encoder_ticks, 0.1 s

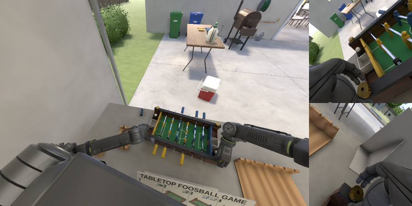R joints 79 38 -124 79 114 -78 -148, 398 -260 102, 0 1 -100, -100 -1 0, 38, tips 13 14 105, 20 65 105, 5 65 105, -8 34 55, -18 32 50. L joints 1 43 -43 123 -2 -74 66, 387 189 103, 0 -1 -100, -98 -17 1, 38, tips 13 -14 104, 20 -65 105, 5 -65 106, -8 -34 56, -18 -32 50. Torso joints 859. Base. Camera 126 28 747, 62 24 -75, 36 -93 0
2946,2481,638,2951,3340,1162,363,38,13,14,105,20,65,105,5,65,105,-8,34,55,-18,32,50,2058,2539,1563,3443,2023,1207,2803,38,13,-14,104,20,-65,105,5,-65,106,-8,-34,56,-18,-32,50,859,0,0,2048

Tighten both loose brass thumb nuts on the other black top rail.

2959,2461,613,2961,3314,1154,316,38,13,14,105,20,65,105,5,65,106,-8,34,56,-18,33,49,2033,2454,1605,3431,1955,1128,2831,38,13,-14,104,20,-64,105,5,-66,105,-8,-33,55,-18,-32,49,859,0,0,2048
